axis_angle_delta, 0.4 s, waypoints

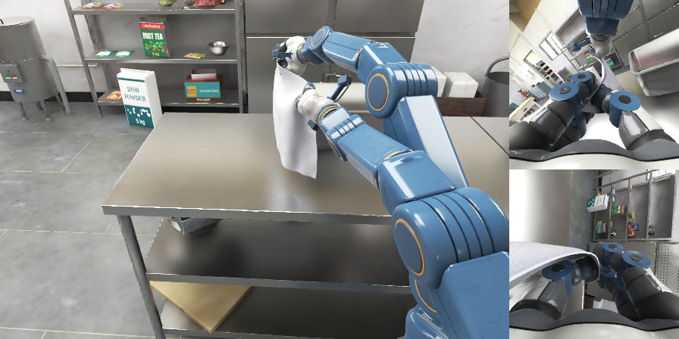R 317 -880 306, 52 -75 -41, 1 -47 88, 0, tips 0 -5 110, 18 7 113, -17 6 113. L 251 -608 305, 31 -95 0, -82 -27 -50, 0, tips 0 7 116, 18 -7 119, -18 -7 119. Camera 317 199 635, 7 -82 -56, -100 -7 -2

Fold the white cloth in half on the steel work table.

right position: 0.0 0.0 0.0; thumb: 0.0 1.0 -0.9; index: -0.3 -1.0 -0.7; middle: 0.2 -0.8 -0.7
left position: 0.0 0.0 0.0; thumb: 0.0 -0.8 -0.5; index: -0.3 0.6 -0.3; middle: 0.3 0.6 -0.3
